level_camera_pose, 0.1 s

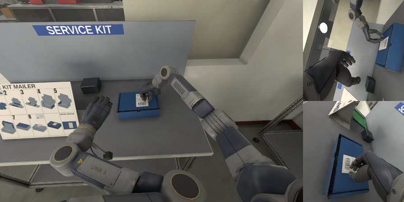R -27 517 530, 1 100 6, -96 -1 30, 9, tips 15 35 124, 21 59 126, 4 58 125, -12 59 121, -28 61 109. L -215 402 349, -33 53 78, -57 55 -61, 50, tips 15 -14 125, 21 -79 125, 4 -79 125, -13 -80 121, -28 -82 109. Base. Camera 1473, 0 71 71, 100 0 0
R493629382501600506404499530009t500500500i500500500m500500500r500500500l500500500 L446601337467553578443555439050t500500500i500500500m500500500r500500500l500500500 B500500500

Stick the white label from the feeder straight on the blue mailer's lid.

R494624383501599511407497537009i500499500m500501501r500501500l500501500 L446600337467553578443555439050m500501500l500501500
